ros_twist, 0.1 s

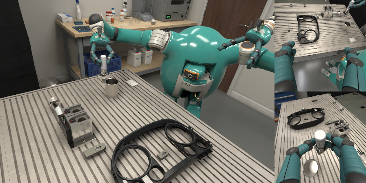R 345 -473 231, 73 39 -57, 47 -88 -1, 18, tips 0 -18 145, 12 17 146, -12 18 146. L 326 76 333, 35 -66 -67, -84 -53 8, 126, tips 0 75 145, 12 -74 147, -12 -74 147. Camera 1058 -239 563, -84 -8 -54, -15 99 8

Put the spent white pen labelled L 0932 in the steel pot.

right_twist: {linear: {x: -0.179, y: 0.057, z: -0.011}, angular: {x: -0.04, y: -0.03, z: 0.32}}
right_gripper: {position: 0.003}
right_thumb: {thumb_x: 0.000, thumb_y: 0.000, thumb_z: 0.000}
right_index: {index_x: 0.000, index_y: 0.000, index_z: 0.000}
right_middle: {middle_x: 0.000, middle_y: 0.000, middle_z: 0.000}
left_twist: {linear: {x: 0.000, y: 0.000, z: 0.000}, angular: {x: 0.00, y: 0.00, z: 0.00}}
left_gripper: {position: 0.126}
left_thumb: {thumb_x: 0.000, thumb_y: 0.000, thumb_z: 0.000}
left_index: {index_x: 0.000, index_y: 0.000, index_z: 0.000}
left_middle: {middle_x: 0.000, middle_y: 0.000, middle_z: 0.000}
